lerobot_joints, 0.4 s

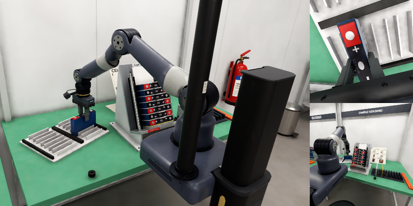R joints -18 73 50 0 57 -93, 638 187 90, 0 0 -100, 94 35 0, 30. Torso joints 589. Base. Camera -484 636 704, 71 -58 -40, -60 -80 8
{"j1.pos": -17.8, "j2.pos": 72.8, "j3.pos": 49.8, "j4.pos": 0.3, "j5.pos": 57.4, "j6.pos": -92.8, "grip.pos": 27, "t1.pos": 589.3, "forward.pos": 0.0, "left.pos": 0.0, "turn_left.pos": 0.0}

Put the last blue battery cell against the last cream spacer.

{"j1.pos": -17.9, "j2.pos": 72.6, "j3.pos": 50.2, "j4.pos": 0.1, "j5.pos": 57.0, "j6.pos": -92.6, "grip.pos": 0, "t1.pos": 589.3, "forward.pos": 0.0, "left.pos": 0.0, "turn_left.pos": 0.0}
